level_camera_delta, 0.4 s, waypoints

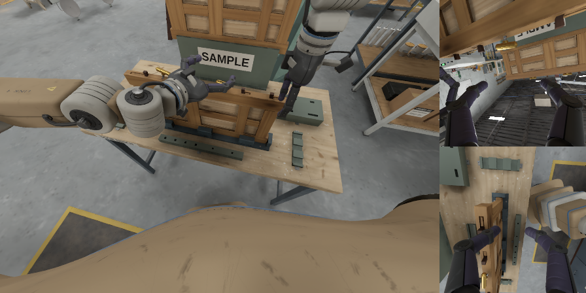R 171 299 295, -1 100 0, -23 0 -97, 44, tips 0 -30 146, 0 30 146. L -13 246 370, 51 21 84, -83 -16 54, 94, tips 0 57 146, 0 -53 146. Base. Camera 611, 0 88 48, 100 0 0

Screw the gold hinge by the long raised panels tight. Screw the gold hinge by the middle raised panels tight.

R458484478500476500490t500503500i500495500 L498500500498501502472t500488500i500519500 B500500500
